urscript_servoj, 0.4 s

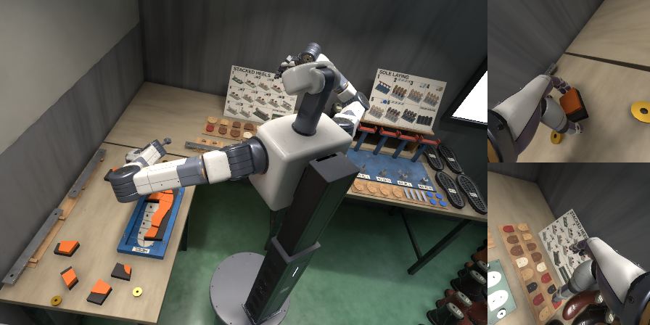R joints 72 62 -43 112 -112 95 -141, 538 -317 377, 0 0 -100, 100 0 0, 96, tips 15 -12 123, 21 106 124, 4 106 125, -13 107 122, -28 104 102. L joints 47 64 -76 99 21 -59 88, 559 409 25, 9 5 -99, -87 -49 -10, 80, tips 15 1 124, 24 -94 125, 6 -94 125, -10 -40 66, -21 -39 59. Torso joints 758. Camera -471 631 1066, 57 -46 -68, -50 -85 16
servoj([1.2638, 1.0841, -0.7491, 1.9568, -1.9596, 1.6530, -2.4602]) # right
rq_move(0) # right
set_thumb([0.015, -0.012, 0.123]) # right
set_index([0.021, 0.106, 0.124]) # right
set_middle([0.004, 0.106, 0.125]) # right
set_ring([-0.013, 0.107, 0.122]) # right
set_little([-0.028, 0.104, 0.102]) # right
servoj([0.8263, 1.1215, -1.3204, 1.7268, 0.3683, -1.0221, 1.5277]) # left
rq_move(43) # left
set_thumb([0.015, 0.001, 0.124]) # left
set_index([0.024, -0.094, 0.125]) # left
set_middle([0.006, -0.094, 0.125]) # left
set_ring([-0.010, -0.040, 0.066]) # left
set_little([-0.021, -0.039, 0.059]) # left
set_torso([0.758])

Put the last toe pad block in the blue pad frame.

rq_move(77) # left
set_thumb([0.015, -0.005, 0.124]) # left
set_index([0.024, -0.086, 0.125]) # left
set_middle([0.006, -0.088, 0.125]) # left
set_little([-0.021, -0.039, 0.060]) # left
